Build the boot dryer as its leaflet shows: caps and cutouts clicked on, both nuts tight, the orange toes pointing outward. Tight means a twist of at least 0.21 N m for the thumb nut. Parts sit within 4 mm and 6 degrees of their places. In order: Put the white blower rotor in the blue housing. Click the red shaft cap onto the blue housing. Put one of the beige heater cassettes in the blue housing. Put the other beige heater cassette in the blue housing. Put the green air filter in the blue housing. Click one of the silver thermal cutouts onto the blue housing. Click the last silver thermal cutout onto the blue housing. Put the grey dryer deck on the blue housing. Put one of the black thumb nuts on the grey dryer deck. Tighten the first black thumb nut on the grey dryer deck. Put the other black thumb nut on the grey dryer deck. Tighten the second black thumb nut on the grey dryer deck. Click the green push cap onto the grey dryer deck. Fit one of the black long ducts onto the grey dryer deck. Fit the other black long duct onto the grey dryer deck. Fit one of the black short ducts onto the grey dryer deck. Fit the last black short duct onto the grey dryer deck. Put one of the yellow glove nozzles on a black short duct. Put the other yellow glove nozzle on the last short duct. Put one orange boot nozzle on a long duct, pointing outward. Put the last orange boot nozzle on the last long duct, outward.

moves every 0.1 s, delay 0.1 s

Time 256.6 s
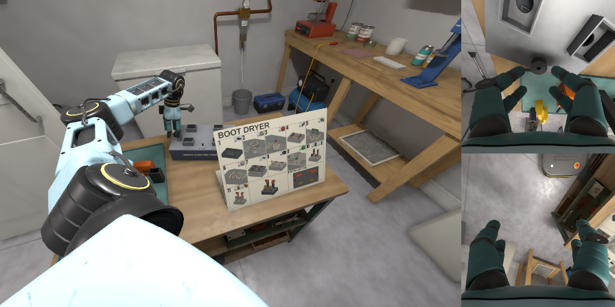C549 R604570244497600500425498567112t519434631i519566631m481566631r481434631e594506168 L435621389476596488543499410039t519527631i519472631m481473631r481527631e420562325 E542548

L502499496500473500500
L503499496500474500500
L503499496500474500500
L503499497500474500500
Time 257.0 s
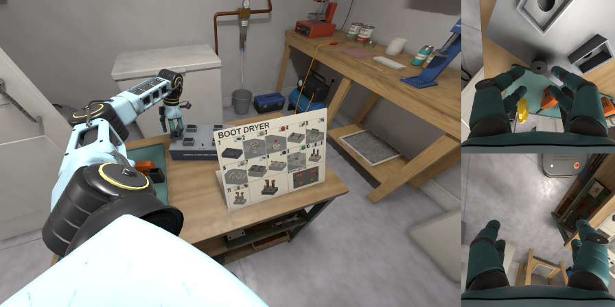C549 R604570244497600500425498567112t519434631i519566631m481566631r481434631e594506168 L435621388481596481567499426039t519527631i519472631m481473631r481527631e422564326 E542548

L503499497500474500500
L503499496500474500500
L503499497500473500500
L503499497500473501500
